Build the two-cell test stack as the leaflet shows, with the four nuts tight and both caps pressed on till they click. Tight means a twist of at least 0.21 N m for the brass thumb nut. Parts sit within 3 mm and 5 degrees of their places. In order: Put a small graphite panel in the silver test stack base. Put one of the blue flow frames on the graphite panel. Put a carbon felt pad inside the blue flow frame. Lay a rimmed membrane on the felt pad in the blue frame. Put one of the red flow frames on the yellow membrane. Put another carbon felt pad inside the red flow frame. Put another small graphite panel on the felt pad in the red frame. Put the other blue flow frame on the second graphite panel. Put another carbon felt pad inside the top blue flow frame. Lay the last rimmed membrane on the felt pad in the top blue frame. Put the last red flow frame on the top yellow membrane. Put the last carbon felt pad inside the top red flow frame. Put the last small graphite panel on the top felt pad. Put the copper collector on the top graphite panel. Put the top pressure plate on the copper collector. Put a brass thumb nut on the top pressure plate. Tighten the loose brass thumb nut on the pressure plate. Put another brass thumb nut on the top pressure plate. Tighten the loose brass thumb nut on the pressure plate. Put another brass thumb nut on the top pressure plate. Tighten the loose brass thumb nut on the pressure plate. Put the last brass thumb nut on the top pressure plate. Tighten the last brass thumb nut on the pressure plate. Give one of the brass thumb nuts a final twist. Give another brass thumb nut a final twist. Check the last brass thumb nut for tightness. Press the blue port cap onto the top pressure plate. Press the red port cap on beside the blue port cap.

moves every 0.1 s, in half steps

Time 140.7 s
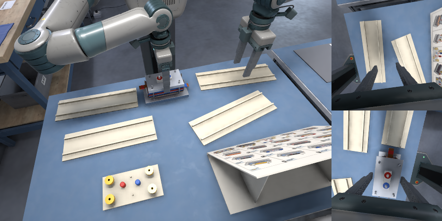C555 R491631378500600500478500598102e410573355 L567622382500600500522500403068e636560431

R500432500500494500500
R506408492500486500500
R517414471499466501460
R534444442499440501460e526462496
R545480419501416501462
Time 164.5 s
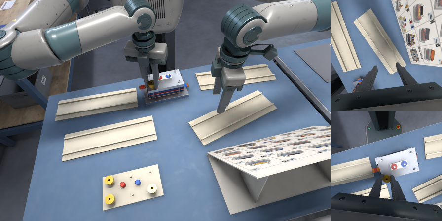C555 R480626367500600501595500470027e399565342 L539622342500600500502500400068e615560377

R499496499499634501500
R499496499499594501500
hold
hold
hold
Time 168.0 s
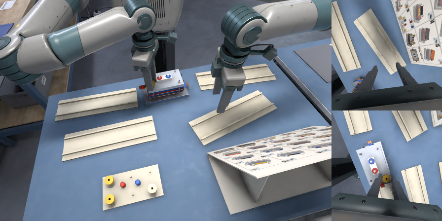C555 R480625368500600500487500401027e400569343 L539622342500600500502500400068e615560377

R497500500497516500500
R497500500500594500500
R497500500500630500500e494494500
R497500500500642500500
R497500500500644500500
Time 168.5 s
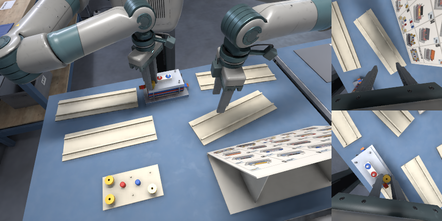C555 R480625368500600500441500419027e400569343 L539622342500600500502500400068e615560377

R497500500500644500500
R497498500500644500500
R497498500500646500500
R497498500500646500500
R497498500500644500500
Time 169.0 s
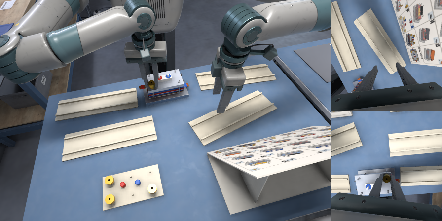C555 R480626368500600500401500512027e400568343 L539622342500600500502500400068e615560377

R497498500500644500500
R499498499500644500500e500494500
R499500499500646500500
R499500499500646500500
R499500499500644500500
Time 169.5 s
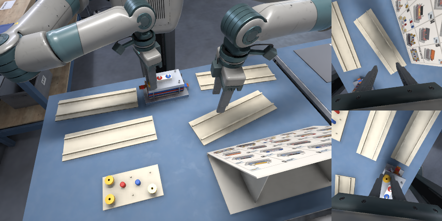C555 R480626367500600500462500592027e400568342 L539622342500600500502500400068e615560377

R500500497500644500500
R499500499500644500500
R500500500500646500500
R500500500500646500500
R499500499499644499500e499492501
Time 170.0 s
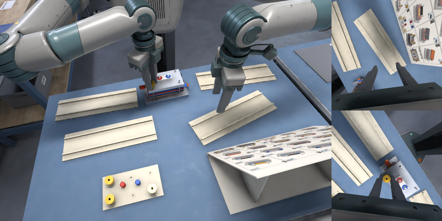C555 R480626368500600500562500578027e400567342 L539622342500600500502500400068e615560377

R499500499499644499500
R499500499499644499500
R499498499499646499500
R499498499499646499500
R497498497499644499500e496492501
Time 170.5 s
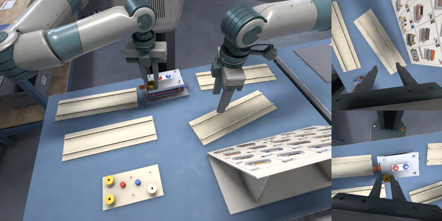C555 R480626368500600500599500484027e400566342 L539622342500600500502500400068e615560377

R497496497499644499500
R497496497500602500515
R497496497500514500507
R496498498500430500500
R497500503499380499500
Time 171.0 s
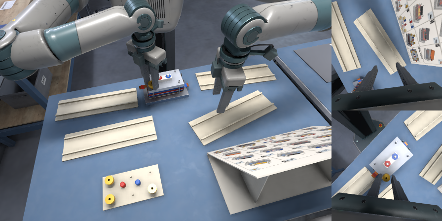C555 R480625367500600501582500443034e399565342 L539622342500600500502500400068e615560377

R498500504499362499500
R498498504499358499500
R500498503497358500500
R500498503500358500500
R500498503500358500500
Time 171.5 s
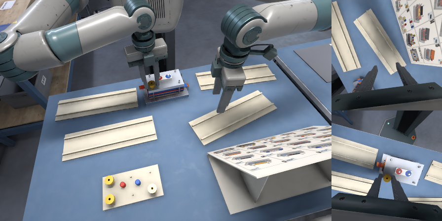C555 R480626367500600500591500542034e400567342 L539622342500600500502500400068e615560377

R499500501500358500500
R497500503500358500500
R497500503500358500500
R497498503500358500500e497500500
R499498501500358500500
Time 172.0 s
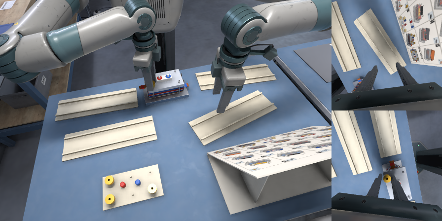C555 R480626367500600500508500600034e400568342 L539622342500600500502500400068e615560377

R499496501500358500500
R499496501500358500500
R499498501500358500500
R497500503500358500500
R497500503500358500500e499502501
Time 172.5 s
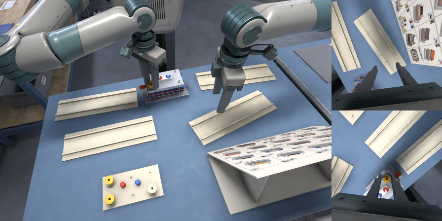C555 R480625367500600500417500556034e400568342 L539622342500600500502500400068e615560377

R500498503500358500500
R499498501500358500500
R499500501500358500500
R499498501500358500500
R499498501500358500500
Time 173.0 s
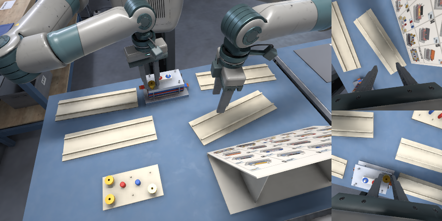C555 R480626367500600500411500455034e400569343 L539622342500600500502500400068e615560377

R497498503500358500500
R497498503500358500500
R497498503500358500500
R499498501500368500500
R499498501499408499500
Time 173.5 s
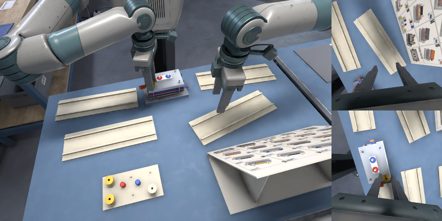C555 R480625367500600500495500400034e400569343 L539622342500600500502500400068e615560377

hold
hold
hold
hold
R499500501500508500466
